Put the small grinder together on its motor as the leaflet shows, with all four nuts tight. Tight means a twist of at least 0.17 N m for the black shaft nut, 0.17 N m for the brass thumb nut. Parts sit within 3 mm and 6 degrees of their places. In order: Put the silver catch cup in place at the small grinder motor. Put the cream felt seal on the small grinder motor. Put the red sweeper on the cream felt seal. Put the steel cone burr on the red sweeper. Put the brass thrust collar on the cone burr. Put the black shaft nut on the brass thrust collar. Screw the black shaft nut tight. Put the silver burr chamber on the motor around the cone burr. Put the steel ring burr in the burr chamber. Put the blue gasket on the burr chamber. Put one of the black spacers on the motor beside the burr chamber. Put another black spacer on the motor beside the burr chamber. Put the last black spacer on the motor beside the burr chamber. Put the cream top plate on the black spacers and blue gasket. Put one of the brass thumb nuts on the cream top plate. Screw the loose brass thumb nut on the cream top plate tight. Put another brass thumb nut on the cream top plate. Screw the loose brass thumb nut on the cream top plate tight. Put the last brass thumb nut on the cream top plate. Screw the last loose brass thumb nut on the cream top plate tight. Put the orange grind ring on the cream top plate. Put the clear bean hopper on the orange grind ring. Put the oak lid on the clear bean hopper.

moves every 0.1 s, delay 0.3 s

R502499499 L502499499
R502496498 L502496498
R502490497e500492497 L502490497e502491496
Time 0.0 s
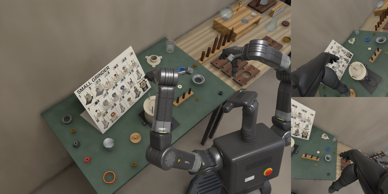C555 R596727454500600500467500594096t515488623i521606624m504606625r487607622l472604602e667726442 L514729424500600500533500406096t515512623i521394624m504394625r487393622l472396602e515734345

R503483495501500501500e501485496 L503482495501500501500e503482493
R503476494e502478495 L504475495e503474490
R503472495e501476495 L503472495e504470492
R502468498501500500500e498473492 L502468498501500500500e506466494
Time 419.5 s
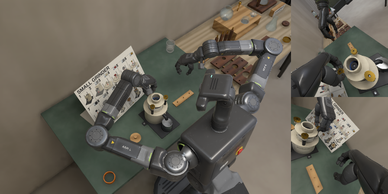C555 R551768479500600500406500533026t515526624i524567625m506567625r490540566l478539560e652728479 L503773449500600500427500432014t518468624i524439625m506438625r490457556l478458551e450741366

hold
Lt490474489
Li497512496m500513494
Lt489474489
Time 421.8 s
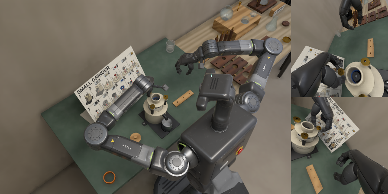C555 R551768479500600500406500533026t515526624i524567625m506567625r490540566l478540560e652727479 L503773449500600500483500401028t516474624i524432625m507431625r490461563l478461558e450733364

Lt500501500i499500500m500503500
Lt501485495i499507498m499507497r500500498l501500499
Lt503470488i498514495m499513494r500500497l501500497
Lt505460480i497520492m499518490
L500499499501502499500t505462481r500500497l501500497
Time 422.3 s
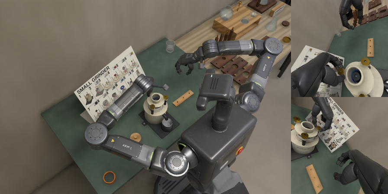C555 R551768479500600500406500533026t515526624i524567625m506567625r490540566l478540560e652727479 L503773449500600499484499401019t515471625i524437626m507436626r490460566l478461560e450732364

L499499499500513499500t505462481i497520492m499519491r500500497l501500497
L499499499500526500500t503463481r500500497
L499499499500533500500t501464482r500500497l500500498
L499499499501535500500t498466483i496519492m500516492r500500497l500500498
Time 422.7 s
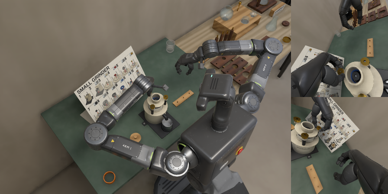C555 R551768479500600500406500533026t515526624i524567625m506567625r490540566l478539560e652727479 L503773449500600500482500402015t517468624i523438625m506438624r490460563l479461556e450733364

L499498499501535500500t495470486i496515494m501515493l500500498
L500498499500534500500t492472488m501513494r500499498l500499498
L500498499500522500500t489474489
L501498498500510500500t486476489i498516494m501511495r499499499
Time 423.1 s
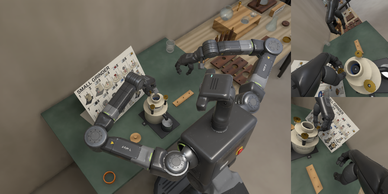C555 R551768479500600500406500533026t515526624i524567625m506567625r490540566l478539560e652727479 L503773449500600500443500418011t524465623i524439625m505440624r491460559l479461553e449737364

L501498498500503500500t484477490i498514495m501509496r499499499l500499499
Lt483478490m501508496
Lt487478491i497513496m500507497r500499499l500499499
L502499497500506500500t490479492i497513496m500506497r500498499
